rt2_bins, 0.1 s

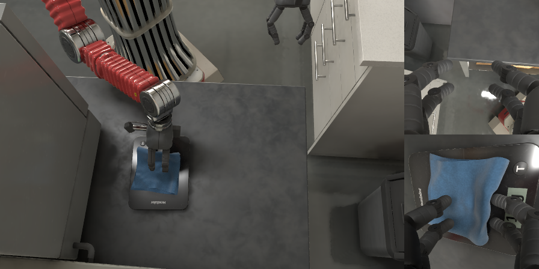R 652 -346 52, 16 -32 -93, -73 60 -33, 51, tips 18 -33 147, 18 33 146, -18 33 146, -18 -34 146. L 650 142 150, 44 -40 -81, -67 -74 0, 50, tips 18 33 147, 18 -33 147, -18 -33 147, -18 33 147. Camera 990 -412 1040, -29 19 -94, 65 76 -5

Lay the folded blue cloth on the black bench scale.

0 128 127 132 128 128 128 153 128 128 128 128 128 128 128 128 128 128 128 128 128 128 128 128 128 128 154 128 128 128 128 128 128 128 128 128 128 128 128
